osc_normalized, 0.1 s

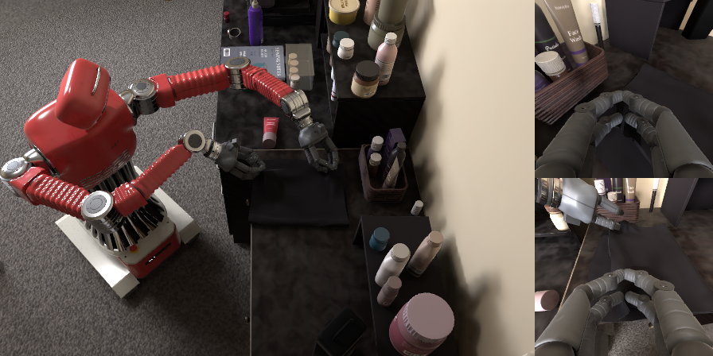R 617 314 70, 64 56 -52, 65 -76 0, 0, tips 18 -4 147, 18 5 147, -18 9 145, -18 -7 146. L 780 481 71, 83 -15 -54, -18 -98 0, 0, tips 19 3 148, 18 -6 149, -18 -8 147, -18 9 147. Camera 1248 -284 1300, -39 40 -83, 72 70 0

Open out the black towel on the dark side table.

[0.000, 0.000, 0.000, 0.000, 0.000, 0.000, 1.00, 0.000, 0.000, 0.000, 0.000, 0.000, 0.000, 0.000, 0.000, 0.000, 0.000, 0.000, 0.000, 0.000, 0.001, -0.003, 0.000, 0.000, 0.000, 1.00, 0.000, 0.000, 0.000, 0.000, 0.000, 0.000, 0.000, 0.000, 0.000, 0.000, 0.000, 0.000]
